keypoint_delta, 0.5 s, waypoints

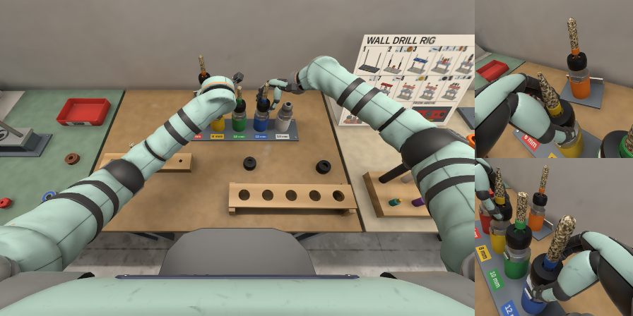R 91 471 469, -40 89 -22, -47 1 88, 46, tips 13 10 105, 20 68 106, 6 67 105. L -77 467 469, 25 88 40, 86 -2 -51, 45, tips 13 -11 105, 20 -69 106, 5 -67 105. Base. Head 0 56. Camera 1396, 0 87 49, 100 0 0

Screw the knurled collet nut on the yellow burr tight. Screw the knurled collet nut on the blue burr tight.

R495499509504499506510498462t500507500i500493500m500495500 L511501494479502520477501495t500501500i500509500m500503499 B500500500
